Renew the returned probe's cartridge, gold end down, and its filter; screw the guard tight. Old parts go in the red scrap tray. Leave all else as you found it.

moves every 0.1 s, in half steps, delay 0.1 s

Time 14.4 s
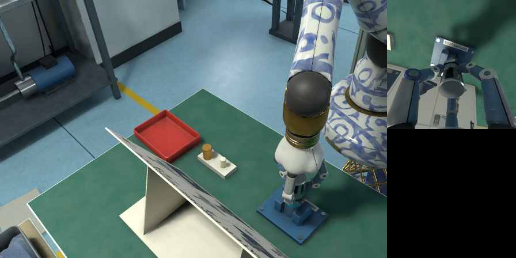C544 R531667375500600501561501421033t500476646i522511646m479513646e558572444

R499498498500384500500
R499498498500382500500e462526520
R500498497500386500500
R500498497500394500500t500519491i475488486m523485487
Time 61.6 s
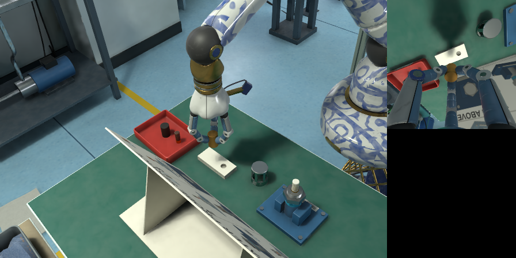C544 R491664414500600501482501402019t500481646i515509646m485509646e552574458

R567448431t500512494i485492492m515492491
R569458430
R569466427m515492492
R572472424e524490479
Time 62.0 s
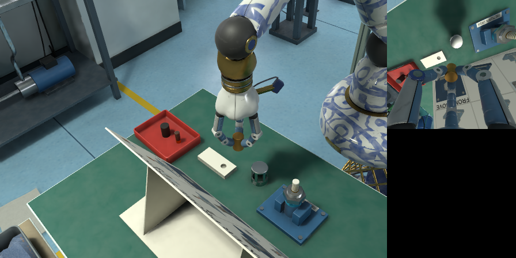C544 R506653399500600501482501402019t500482646i515509646m486509646e562569453

R576478423e519494479
R576486423
R573494426
R561508439
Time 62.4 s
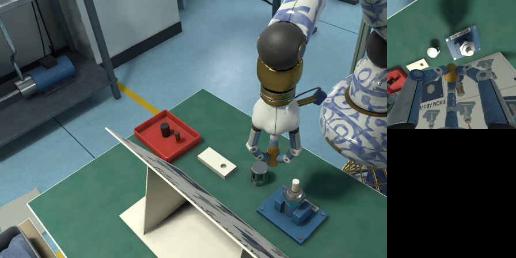C544 R523649383500600501482501402019t500482646i515509646m485509646e567567448

R544518456
R521518479t500510496i487493493m513492493
R505514493t500508496i489494494m512493493
R498506501t500507497i490494495m510494495
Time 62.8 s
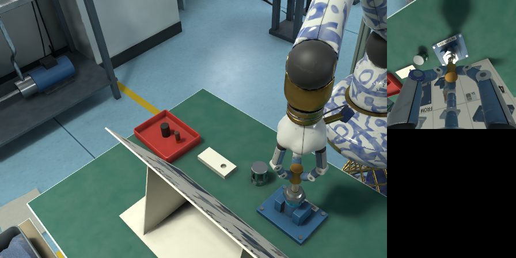C544 R531652375500600501482501402019t500482646i515509646m485509646e567567443

hold
hold
R500500500i490495495
hold
R503502503
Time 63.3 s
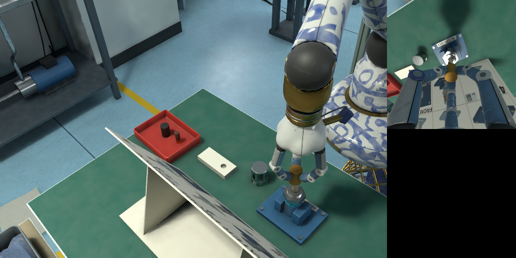C544 R531653375500600501482501402019t500482646i515509646m485509646e567568443

R504504505
R503506503
R501508502
R500510500
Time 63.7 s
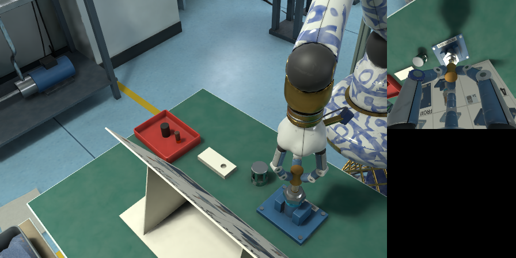C544 R531654376500600501482501402019t500482646i515509646m485509646e567567443

R500510500
R501510502
R501512502
R498512501
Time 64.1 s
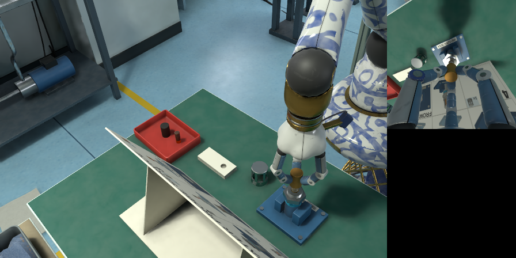C544 R531657376500600501482501402019t500482646i515509646m485509646e567568443

R498510501
R501510502
R501510502
R500510500
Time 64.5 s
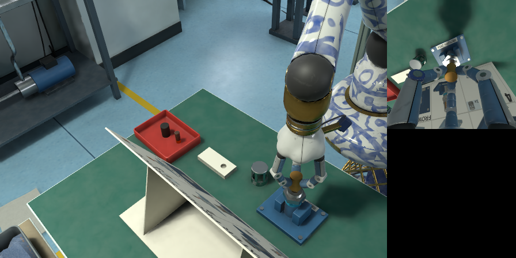C544 R531659376500600501482501402019t500482646i515509646m485509646e566568443

R500510500
R502510499
R502510499
hold
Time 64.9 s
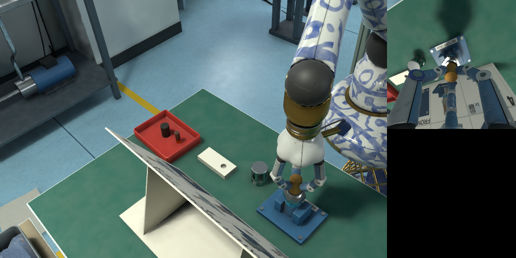C544 R531662376500600501482501402019t500482646i515509646m485509646e565569442

R500500500t500508496m512495494
Rt500510496i488493494m514494493
R500500500
hold
Rt500509496m513493493
